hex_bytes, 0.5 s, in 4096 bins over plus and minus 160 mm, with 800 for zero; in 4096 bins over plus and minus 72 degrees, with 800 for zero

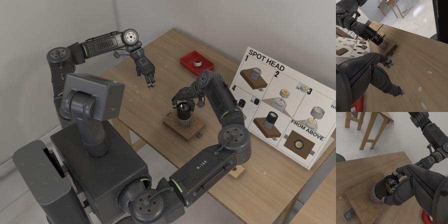R 15 1054 914, 0 100 0, -92 0 40, 48, tips 12 9 104, 21 70 105, 6 69 105, -9 35 47, -18 35 43. L -148 1078 1099, 0 100 -1, -65 1 76, 64, tips 12 -1 105, 20 -77 105, 5 -78 105, -8 -34 55, -18 -33 50. Base. Camera 1156, -3 76 65, 100 5 0

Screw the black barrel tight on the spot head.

8027F78008027FC96095A800800800800800800800800800800800800800800800800800800800800800347800800800800800800800800800800800800800800800800800800
